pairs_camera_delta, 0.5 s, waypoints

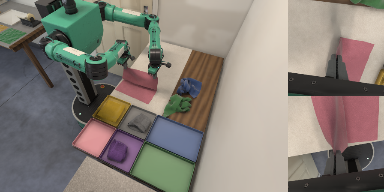R -139 -218 1288, 4 55 84, -47 75 -47, 2. L 77 -135 1201, 4 55 83, -47 75 -47, 2. Base. Camera 1013, 0 -61 -79

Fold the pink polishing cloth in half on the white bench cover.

R: position x=+24 y=-24 z=+45 rotation rx=-4.5 ry=-1.9 rz=+1.5 grip=-2 | L: position x=+30 y=-26 z=+49 rotation rx=-4.3 ry=-2.1 rz=+1.6 grip=-1 | base forward=+0 left=+0 turn_left=+0.0
